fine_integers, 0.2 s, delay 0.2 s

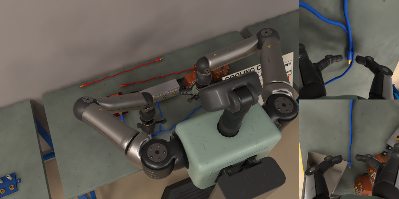R 427 -149 92, 2 -5 -100, 91 42 0, 30, tips 0 -25 129, 23 103 129, 0 22 130, -23 103 129. L 385 171 21, 1 4 -100, -98 22 0, 30, tips 0 25 129, 23 -103 129, 0 -23 131, -23 -102 129. Base. Camera -241 353 1372, 52 -17 -84, -37 -93 -4
42712,-14915,9185,16617,26146,-467,2957,0,-2493,12879,2303,10309,12862,0,2233,13034,-2303,10309,12862,38492,17135,2064,-19474,24280,390,3001,0,2455,12920,2303,-10311,12863,0,-2316,13063,-2303,-10238,12924,0,0,0

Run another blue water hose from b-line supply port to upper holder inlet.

42724,-14938,9221,16589,26157,-455,2939,0,-2461,12852,2303,10256,12821,0,2262,13046,-2303,10256,12822,38402,17023,1728,-19476,24270,380,2980,0,2418,12855,2303,-10365,12840,0,-2369,13072,-2303,-10233,12963,-21,-6,-1
